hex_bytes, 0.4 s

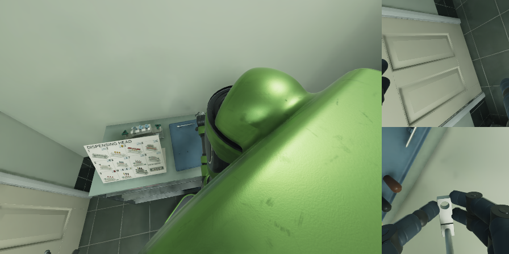R 69 730 605, -24 52 82, -68 -69 23, 11, tips 0 -15 145, 12 13 146, -12 13 147. L -571 809 -162, -65 71 28, 65 71 -27, 126, tips 0 75 145, 12 -74 147, -12 -74 147. Base. Head -52 55. Camera 919, 0 82 57, 100 0 0

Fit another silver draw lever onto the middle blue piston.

9309A084372872FB29FFF800800800800800800800800800800800800800800800000800800800800800800800800800800800800800800
